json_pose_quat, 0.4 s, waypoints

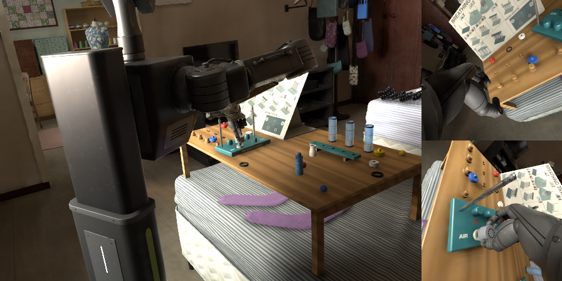R 495 -40 282, 10 -19 -98, 89 45 0, 28, tips 13 17 105, 20 57 105, 5 59 105, -9 36 47, -18 35 43. L 541 278 351, 0 0 -100, -94 34 0, 21, tips 14 -16 91, 14 -63 92, 5 -36 62, -8 -34 55, -18 -33 50. Base. Camera -618 -662 698, 79 53 -31, 53 -84 -10
{"right": {"position": [0.495, -0.040, 0.282], "rotation": [0.094, 0.522, 0.846, -0.057], "gripper": 0.028, "thumb": [0.013, 0.017, 0.105], "index": [0.020, 0.057, 0.105], "middle": [0.005, 0.059, 0.105], "ring": [-0.009, 0.036, 0.047], "little": [-0.018, 0.035, 0.043]}, "left": {"position": [0.541, 0.278, 0.351], "rotation": [0.001, -0.572, 0.820, 0.000], "gripper": 0.021, "thumb": [0.014, -0.016, 0.091], "index": [0.014, -0.063, 0.092], "middle": [0.005, -0.036, 0.062], "ring": [-0.008, -0.034, 0.055], "little": [-0.018, -0.033, 0.050]}, "base": [0.000, 0.000, 0.000]}

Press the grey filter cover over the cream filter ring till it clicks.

{"right": {"position": [0.496, -0.039, 0.270], "rotation": [0.108, 0.521, 0.844, -0.064], "gripper": 0.014, "thumb": [0.014, 0.040, 0.098], "index": [0.019, 0.047, 0.102], "middle": [0.005, 0.046, 0.100]}, "left": {"position": [0.541, 0.279, 0.351], "thumb": [0.013, -0.016, 0.091], "index": [0.013, -0.063, 0.092], "little": [-0.018, -0.033, 0.049]}, "base": [0.000, 0.000, 0.001]}
